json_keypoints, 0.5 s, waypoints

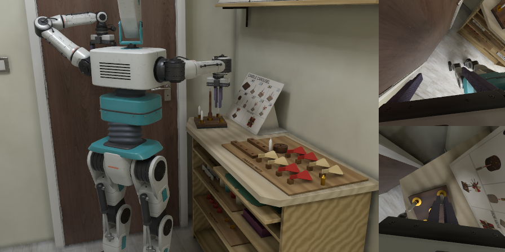R 612 -210 946, 1 0 -100, 13 -99 0, 12. L 263 326 1198, 0 0 -100, 0 -100 0, 128. Base. Camera -1441 -1078 1492, 85 44 -29, 46 -89 -1
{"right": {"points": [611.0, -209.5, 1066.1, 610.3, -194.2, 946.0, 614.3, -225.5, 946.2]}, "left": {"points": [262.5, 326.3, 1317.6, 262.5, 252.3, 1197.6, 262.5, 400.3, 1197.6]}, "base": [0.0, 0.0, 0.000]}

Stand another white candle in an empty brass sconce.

{"right": {"points": [610.3, -211.7, 1054.1, 609.2, -200.9, 934.1, 611.8, -220.7, 934.0]}, "left": {"points": [262.5, 326.2, 1317.8, 262.5, 252.2, 1197.8, 262.5, 400.2, 1197.8]}, "base": [-0.5, 0.0, 0.000]}
